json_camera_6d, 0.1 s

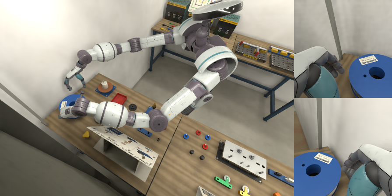R -560 -87 1091, 4 84 54, -96 18 -20, 83, tips 22 6 153, 30 110 154, 6 109 154. L -505 108 947, -13 26 96, 97 -17 18, 83, tips 22 -6 153, 30 -110 155, 6 -110 154. Base. Camera 1000, 6 -59 -80
{"right": {"position": [-0.560, -0.087, 1.091], "rotation": [0.267, 0.515, -0.814, -0.963, 0.177, -0.204], "gripper": 0.083, "thumb": [0.022, 0.006, 0.153], "index": [0.030, 0.110, 0.154], "middle": [0.006, 0.109, 0.154]}, "left": {"position": [-0.505, 0.108, 0.947], "rotation": [-0.206, -0.951, 0.232, 0.970, -0.166, 0.179], "gripper": 0.083, "thumb": [0.022, -0.006, 0.153], "index": [0.030, -0.110, 0.155], "middle": [0.006, -0.110, 0.154]}, "base": [0.000, 0.000, 0.000]}

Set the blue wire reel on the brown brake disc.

{"right": {"position": [-0.579, -0.067, 1.100], "rotation": [0.096, 0.507, -0.856, -0.995, 0.023, -0.098], "gripper": 0.083, "thumb": [0.021, 0.006, 0.153], "index": [0.030, 0.109, 0.154], "middle": [0.006, 0.109, 0.154]}, "left": {"position": [-0.542, 0.117, 0.968], "rotation": [-0.197, -0.958, 0.207, 0.968, -0.157, 0.194], "gripper": 0.083, "thumb": [0.021, -0.006, 0.153], "index": [0.030, -0.110, 0.154], "middle": [0.006, -0.111, 0.154]}, "base": [0.000, 0.000, 0.000]}
